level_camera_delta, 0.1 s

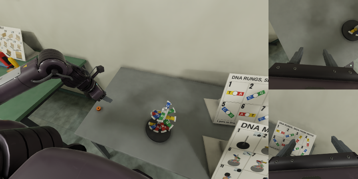R 799 163 37, 8 20 98, 90 -43 1, 110. L -147 442 362, 36 89 28, 62 0 -78, 60. Base. Head 26 47. Camera 619, 0 73 68, 100 0 0

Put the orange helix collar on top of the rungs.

R500500500500500500500 L468526511500503500500 B500500500 E500500
